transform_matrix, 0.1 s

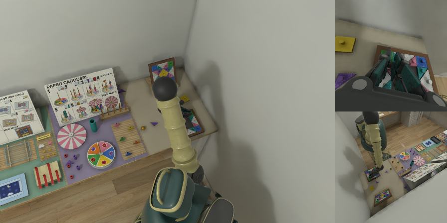R 281 -661 853, -53 -55 -65, -72 69 0, 10. Base. Camera 63 311 2452, 18 -49 -85, -87 -49 10
matrix: -0.447 -0.721 -0.530 0.281 -0.466 0.693 -0.550 -0.661 0.764 0.001 -0.645 0.853; gripper: 0.010
base: 0.000 0.000 0.000

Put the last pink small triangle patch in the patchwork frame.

matrix: -0.447 -0.721 -0.529 0.281 -0.466 0.693 -0.550 -0.663 0.764 0.000 -0.646 0.850; gripper: 0.000
